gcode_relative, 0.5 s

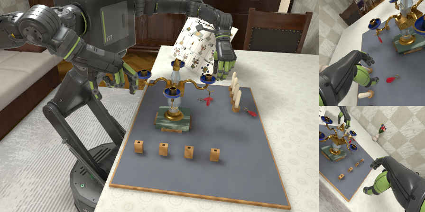R 372 -362 299, 14 11 -98, 77 61 18, 70, tips 15 4 124, 24 89 125, 6 89 125, -10 40 66, -21 39 60. L 487 170 156, -6 -4 -100, -61 79 0, 46, tips 15 -16 125, 24 -77 126, 6 -77 125, -9 -40 65, -21 -39 60. Base. Camera 739 -794 616, -41 74 -54, 87 49 1

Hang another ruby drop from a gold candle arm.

T1 G91 G1 X-0.4 Y0.3 Z6.3 A0.0 B0.0 C0.0 S70.1
T2 G91 G1 X-20.3 Y12.8 Z-65.4 A2.4 B-2.9 C-0.4 S49.8
T2 M100 (thumb) -0.1 1.9 0.0
T2 M100 (index) 0.0 -2.6 0.0
T2 M100 (middle) 0.0 -2.2 0.0
